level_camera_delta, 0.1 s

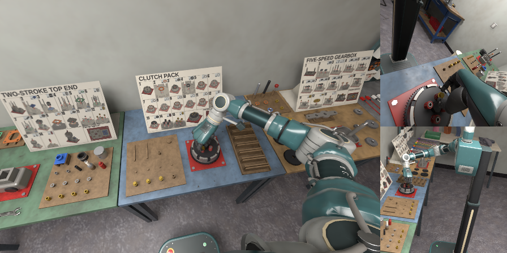R 58 625 356, 0 100 1, -77 1 -64, 8, tips 15 31 124, 16 63 125, 6 45 62, -10 42 56, -22 42 51. Base. Head -11 53. Camera 1527, 0 80 60, 100 0 0

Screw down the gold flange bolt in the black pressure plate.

R499501502500467499502t500499500i499501500m500499505r500499504l500498503 B500500500
